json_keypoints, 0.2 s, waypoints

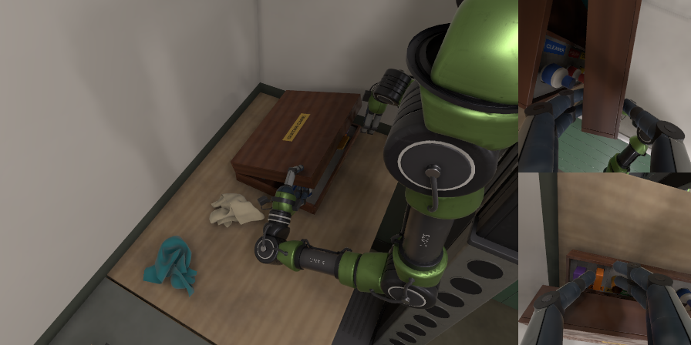R 250 -294 143, 12 0 -99, -30 95 -4, 25, tips 0 -21 145, 12 20 147, -12 21 147. L 342 3 144, 4 -98 -21, 31 -19 93, 44, tips 0 31 145, 12 -31 146, -12 -29 147. Base. Camera 114 593 983, 33 -52 -79, -87 -49 -3
{"right": {"points": [235.2, -293.5, 261.9, 256.4, -315.0, 143.7, 242.8, -272.5, 141.9], "thumb": [0.0, -21.3, 145.5], "index": [11.5, 20.2, 146.9], "middle": [-11.5, 20.6, 146.5]}, "left": {"points": [337.4, 119.9, 169.4, 351.8, -3.4, 174.2, 331.8, 8.6, 114.5], "thumb": [0.0, 31.2, 145.3], "index": [11.5, -30.9, 146.1], "middle": [-11.5, -29.2, 146.6]}, "base": [0.0, 0.0, 0.000]}

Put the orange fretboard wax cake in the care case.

{"right": {"points": [235.2, -293.6, 261.9, 256.3, -314.7, 143.6, 242.9, -272.7, 141.9], "thumb": [0.0, -21.4, 145.5], "index": [11.5, 20.4, 146.9], "middle": [-11.5, 20.6, 147.0]}, "left": {"points": [325.1, 118.0, 143.2, 337.5, -3.9, 140.8, 327.3, 6.1, 93.3], "thumb": [0.0, 22.2, 143.2], "index": [11.5, -20.0, 143.7], "middle": [-11.5, -21.4, 145.0]}}
